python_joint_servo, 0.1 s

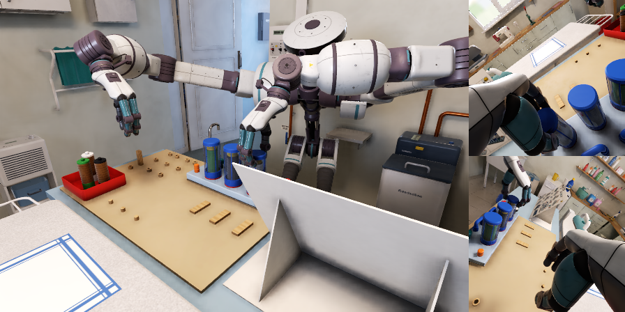R joints -28 118 77 77 127 -77 -48, 791 -435 232, 0 0 -100, 47 88 1, 55, tips 21 21 153, 30 96 155, 6 95 155. L joints 148 32 -99 113 74 -69 68, 713 -50 158, 1 1 -100, -94 33 0, 47, tips 23 -23 153, 29 -91 155, 6 -90 154. Torso joints 282. Base. Camera 1444 192 479, -85 -36 -38, -38 92 -2
right.servo_j([-0.489, 2.051, 1.347, 1.345, 2.209, -1.343, -0.831])
right.gripper.move(0.055)
right.move_thumb(0.021, 0.021, 0.153)
right.move_index(0.030, 0.096, 0.155)
right.move_middle(0.006, 0.095, 0.155)
left.servo_j([2.581, 0.555, -1.719, 1.979, 1.289, -1.212, 1.181])
left.gripper.move(0.047)
left.move_thumb(0.023, -0.023, 0.153)
left.move_index(0.029, -0.091, 0.155)
left.move_middle(0.006, -0.090, 0.154)
torso.move(0.282)
base.move(0.000, 0.000, 0.000)

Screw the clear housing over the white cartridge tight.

right.servo_j([-0.491, 2.052, 1.346, 1.343, 2.210, -1.343, -0.834])
right.move_thumb(0.021, 0.020, 0.153)
left.servo_j([2.542, 0.590, -1.689, 1.959, 1.351, -1.115, 0.943])
left.gripper.move(0.032)
left.move_thumb(0.024, -0.052, 0.147)
left.move_index(0.029, -0.071, 0.151)
left.move_middle(0.006, -0.081, 0.152)
